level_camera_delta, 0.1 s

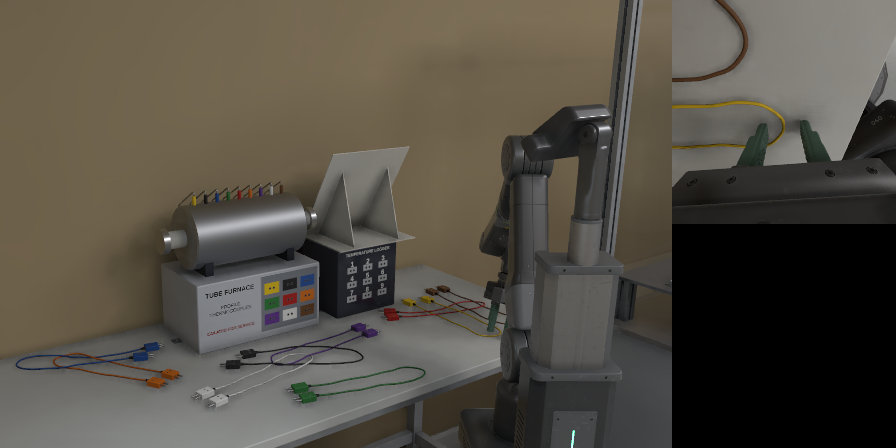R 443 764 1821, -20 96 -17, 65 0 -76, 39. Base. Camera 781, 0 25 97, 100 -1 0

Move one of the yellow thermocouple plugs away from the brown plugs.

R500500500500500500503 B500500500
